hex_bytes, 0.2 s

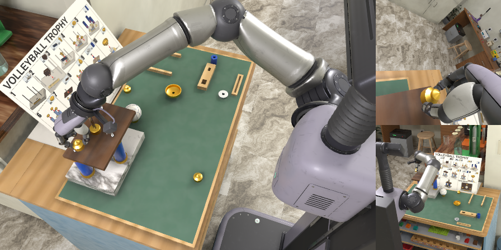R -270 653 393, 1 100 0, -95 1 -30, 11, tips 13 23 104, 12 55 105, 6 38 53, -9 36 47. Base. Camera 866, 0 83 56, 100 1 0

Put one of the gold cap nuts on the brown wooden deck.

7AE86E882804802820FFF800800800800800800800800800800800800800800800
